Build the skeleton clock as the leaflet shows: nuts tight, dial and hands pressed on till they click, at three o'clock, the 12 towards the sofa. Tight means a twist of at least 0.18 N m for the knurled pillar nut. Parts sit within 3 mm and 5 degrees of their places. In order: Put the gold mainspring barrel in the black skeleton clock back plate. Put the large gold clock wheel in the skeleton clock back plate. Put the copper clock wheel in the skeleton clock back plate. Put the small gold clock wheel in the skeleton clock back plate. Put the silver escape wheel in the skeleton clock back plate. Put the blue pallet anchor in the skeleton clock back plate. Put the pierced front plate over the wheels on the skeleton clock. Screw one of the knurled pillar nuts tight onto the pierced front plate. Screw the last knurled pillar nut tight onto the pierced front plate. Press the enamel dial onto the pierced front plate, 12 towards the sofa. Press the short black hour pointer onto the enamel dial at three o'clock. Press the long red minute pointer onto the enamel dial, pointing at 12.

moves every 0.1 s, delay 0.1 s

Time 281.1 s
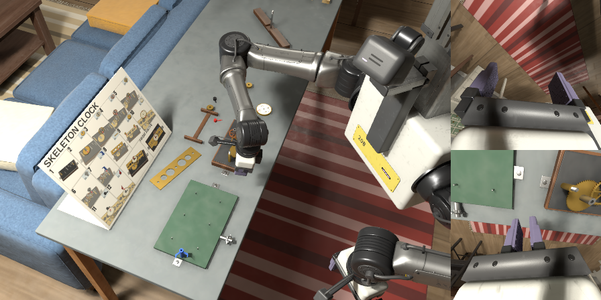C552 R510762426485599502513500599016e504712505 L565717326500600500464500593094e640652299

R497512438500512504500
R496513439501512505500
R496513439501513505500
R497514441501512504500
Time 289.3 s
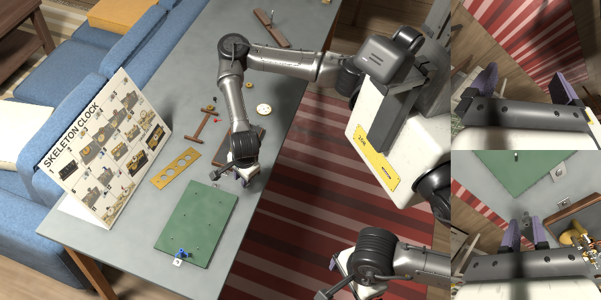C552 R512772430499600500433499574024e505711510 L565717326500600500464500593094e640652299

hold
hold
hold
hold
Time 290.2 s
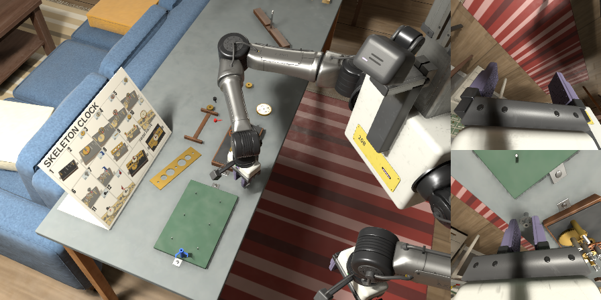C552 R512772430500600500433500574024e505711510 L565717326500600500464500593094e640652299

R501512500
R501514499
R500511499499501500500
R500507500
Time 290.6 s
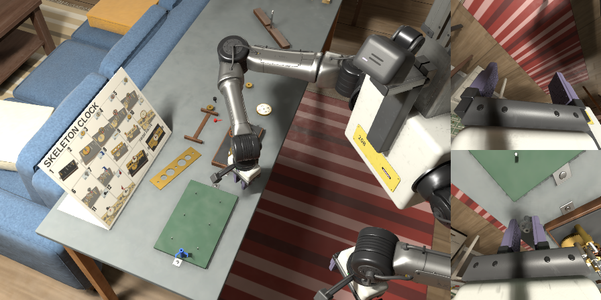C552 R512776430500600500433500574024e505713510 L565717326500600500464500593094e640652299

R500503501500500500500
hold
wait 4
R500499499
hold
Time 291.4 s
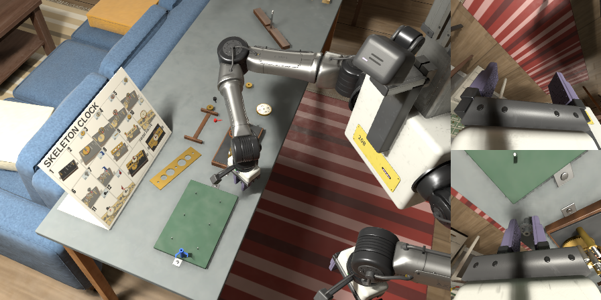C552 R512777430500600500433500574024e505714510 L565717326500600500464500593094e640652299

hold
hold
R500500500500500500484
hold
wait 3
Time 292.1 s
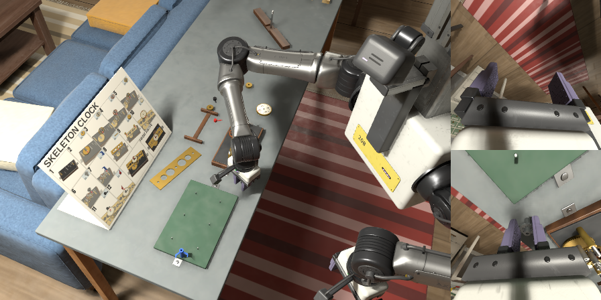C552 R512777430500600500433500574016e505714510 L565717326500600500464500593094e640652299

hold
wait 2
R500498500500500500492
R500495500
R500491500
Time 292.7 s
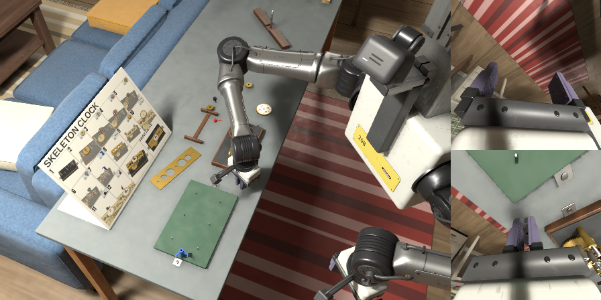C552 R512776430500600500433500574012e505713510 L565717326500600500464500593094e640652299

R500486500
R500485500
R500487500
R500491500
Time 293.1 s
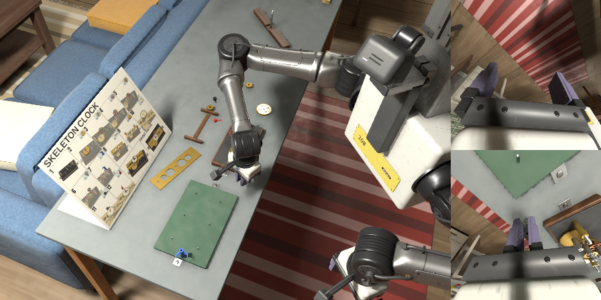C552 R512771430500600500433500574012e505711510 L565717326500600500464500593094e640652299

hold
R500499500
hold
hold
R499492506500504500500
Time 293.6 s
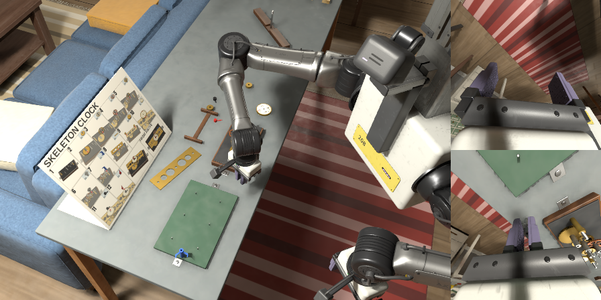C552 R512769430500600500433500574012e505710511 L565717326500600500464500593094e640652299

R499484515500508500500
R498479530500515500500
R497478544500522500500
R496477555500528500500
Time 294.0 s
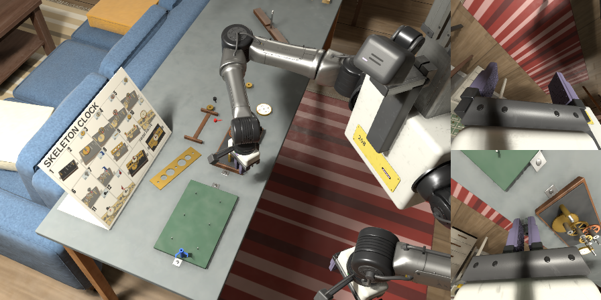C552 R511762442500600500450500587012e510707523 L565717326500600500464500593094e640652299

R496476561500530500500
R496477563500531499500
R496478563500531499500e546495554
R496482564500531500500
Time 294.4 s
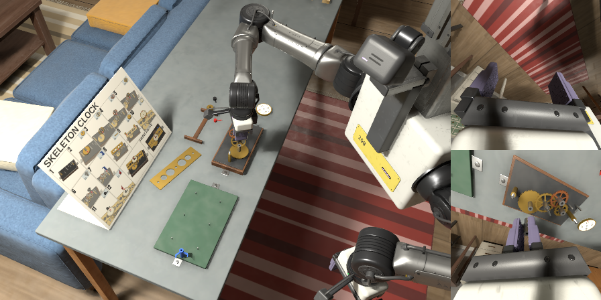C552 R510752467500600499492501600012e527705548 L565717326500600500464500593094e640652299

R496489563500530500500
R497509551500528500500
R498527535501524500500
R499532518501516500500
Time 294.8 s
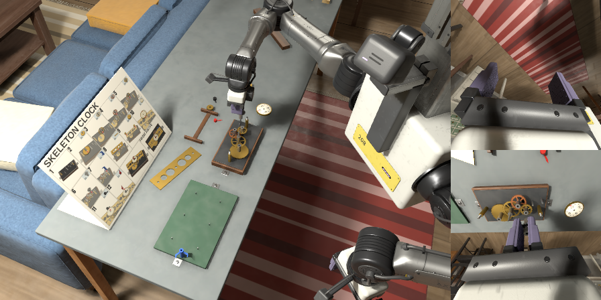C552 R508754489499600499532501595012e545708562 L565717326500600500464500593094e640652299

R499524507500507500500
R499513502
hold
hold
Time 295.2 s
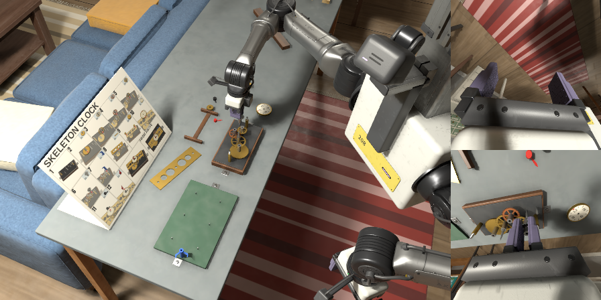C552 R508761491499600499538501593012e546709563 L565717326500600500464500593094e639652299

hold
R500502499
R500504499
R500506499
R500508500
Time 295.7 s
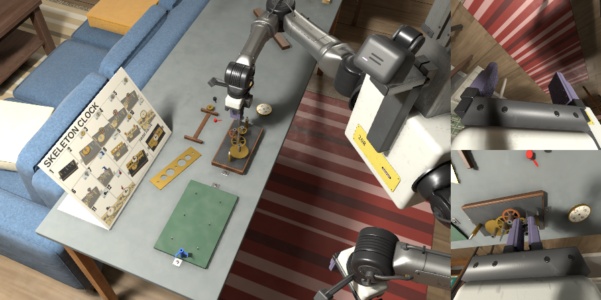C552 R508763490499600499538501593012e546709563 L565717326500600500464500593094e639652299

R500511500
R500513500
R500514500
R500513500
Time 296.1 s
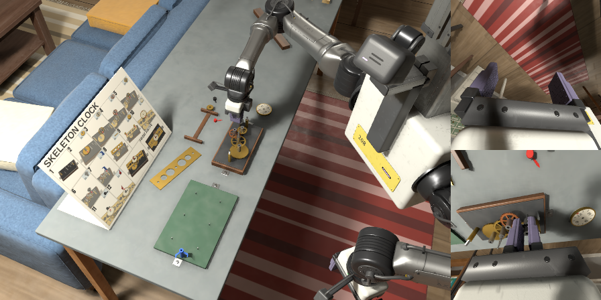C552 R508768490499600499538501593012e545710563 L565717326500600500464500593094e639652299

R500510500
R500507500
hold
R500501500
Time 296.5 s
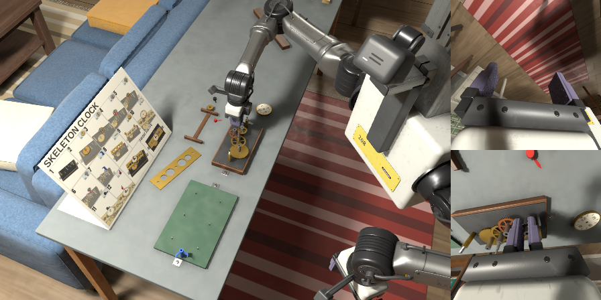C552 R508771490499600499538501593012e545711563 L565717326500600500464500593094e639652299

hold
hold
R500500500500500500514
R500500500500500500505
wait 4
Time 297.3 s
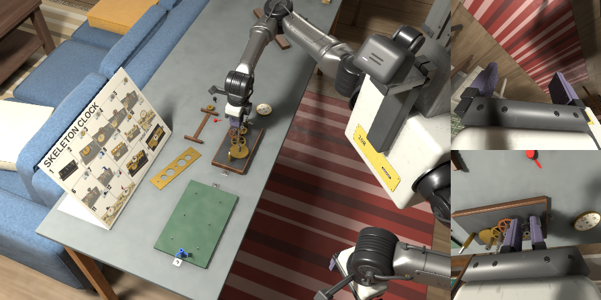C552 R508771490499600499538501593023e545711563 L565717326500600500464500593094e639652299

hold
hold
R500495500
R500485500
R497474492500502500500
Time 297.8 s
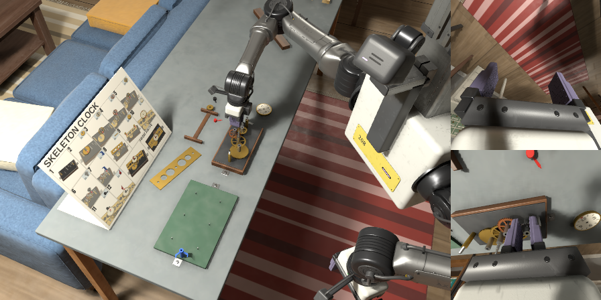C552 R508770490499600499538501593017e545711563 L565717326500600500464500593094e639652299

R492466478500504500500
R485471461500506499500e462488473 Le501500500
R480486446500508499500e450489460
R477499438500509500500e446490448
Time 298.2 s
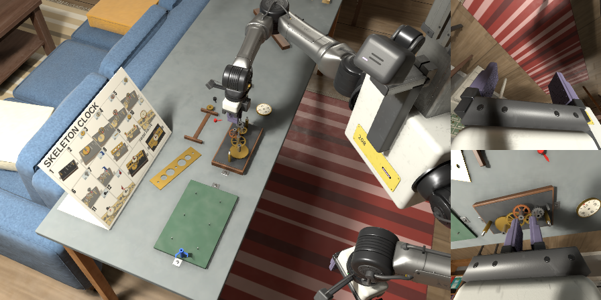C552 R503758476500600499545501589017e532707552 L565717326500600500464500593094e639652299

R477506435500509500500e449496443
R477507436500509500500e456499443
R477508436500509500500e461501439
R476509436500509500500e467502439
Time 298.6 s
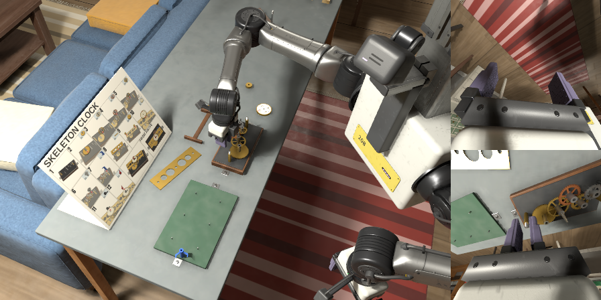C552 R493760449500600500557500582017e512706528 L565717326501600500464500593094e639652299

R476508436500509500500e472503436
R476508436499509500500e478503437
R477508436499509501500e483505436
R476508436500509501500
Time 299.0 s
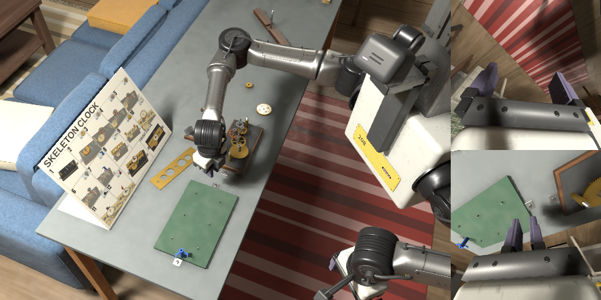C552 R484763425501600500566500575017e503707501 L565717326500600500464500593094e639652299

R476508436500509501500
R476509436499509500500
R476508437499509500500
R477508439500509501500
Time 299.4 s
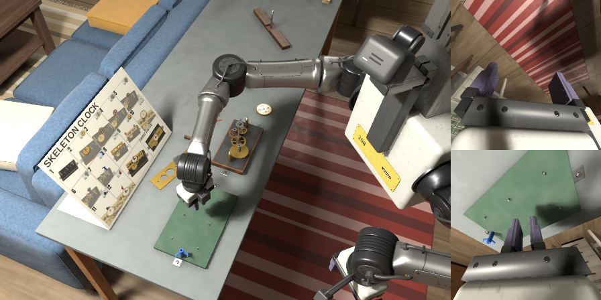C552 R475766399501600500575499566017e502710471 L565717326500600500464500593094e639652299

R479508444500508501500
R483506455500506501500
R488505469499504501500
R492503482499503501500
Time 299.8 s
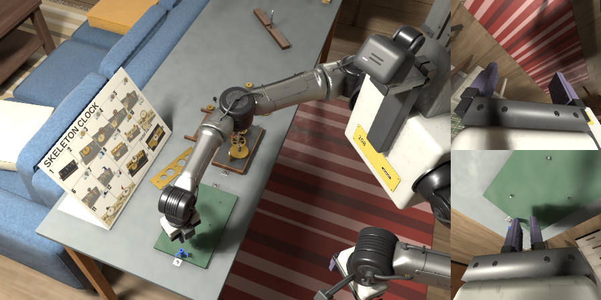C552 R467768377501600500582499558017e509714445 L565717326500600500464500593094e639652299

R495502494500501501500
hold
R499501501
hold
